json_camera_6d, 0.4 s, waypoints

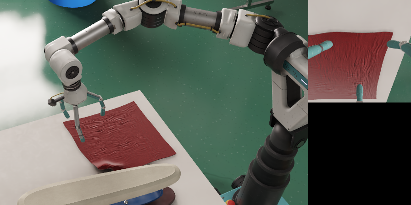R -246 72 1739, 8 63 77, -2 -77 64, 130, tips 0 -71 200, 62 36 200, -62 36 199. Base. Camera 1336, 12 -72 -69
{"arm": {"position": [-0.246, 0.072, 1.739], "rotation": [-0.997, 0.063, 0.048, -0.018, -0.772, 0.635], "gripper": 0.130, "thumb": [0.000, -0.071, 0.200], "index": [0.062, 0.036, 0.200], "middle": [-0.062, 0.036, 0.199]}, "base": [0.000, 0.000, 0.000]}

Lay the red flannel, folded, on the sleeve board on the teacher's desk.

{"arm": {"position": [-0.258, 0.055, 1.726], "rotation": [-0.974, 0.190, -0.121, -0.223, -0.743, 0.631], "gripper": 0.091, "thumb": [0.000, -0.050, 0.200], "index": [0.045, 0.026, 0.200], "middle": [-0.043, 0.025, 0.199]}, "base": [0.000, 0.000, 0.000]}
